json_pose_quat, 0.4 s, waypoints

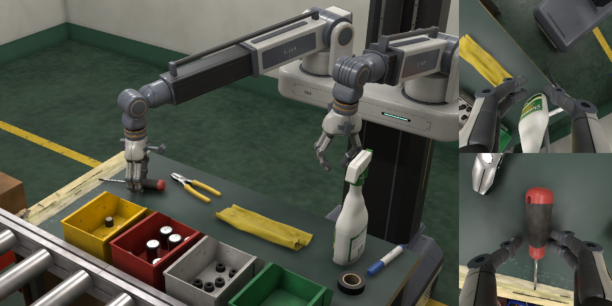R 661 -407 18, 0 0 -100, 91 40 0, 43, tips 0 -31 145, 12 30 147, -12 29 147. L 488 102 173, 1 -7 -100, -71 70 -5, 26, tips 0 22 145, 12 -21 146, -12 -21 146. Camera 1744 676 990, -70 -50 -50, -58 82 0
{"right": {"position": [0.661, -0.407, 0.018], "rotation": [0.001, 0.546, 0.838, 0.002], "gripper": 0.043, "thumb": [0.000, -0.031, 0.145], "index": [0.012, 0.030, 0.147], "middle": [-0.012, 0.029, 0.147]}, "left": {"position": [0.488, 0.102, 0.173], "rotation": [0.010, 0.387, -0.922, 0.033], "gripper": 0.026, "thumb": [0.000, 0.022, 0.145], "index": [0.012, -0.021, 0.146], "middle": [-0.012, -0.021, 0.146]}}

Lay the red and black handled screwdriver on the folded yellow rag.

{"right": {"position": [0.660, -0.407, 0.019], "index": [0.012, 0.029, 0.146]}}
